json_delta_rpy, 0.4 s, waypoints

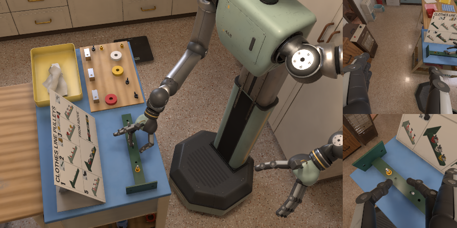R 552 -23 111, 60 24 -77, 42 -91 5, 30, tips 0 -25 145, 23 99 132, 0 23 147, -23 103 129. L 392 475 467, 72 -15 -68, -27 -96 -7, 126, tips 0 76 145, 23 -74 147, 0 -74 147, -23 -74 147. Base. Camera 912 602 1431, -36 -43 -83, -82 56 7

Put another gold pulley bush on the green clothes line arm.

{"right": {"position": {"x": -65.8, "y": -132.9, "z": 0.9}, "rotation": {"roll": 0.1, "pitch": -0.3, "yaw": -20.3}, "thumb": {"thumb_x": 0.0, "thumb_y": -0.2, "thumb_z": 0.1}, "index": {"index_x": 0.0, "index_y": 4.2, "index_z": -4.2}, "middle": {"middle_x": 0.0, "middle_y": 0.1, "middle_z": -0.1}, "ring": {"ring_x": 0.0, "ring_y": 0.2, "ring_z": 0.5}}, "left": {"position": {"x": 0.1, "y": -0.3, "z": 0.1}, "rotation": {"roll": 0.1, "pitch": 0.0, "yaw": 0.0}}}
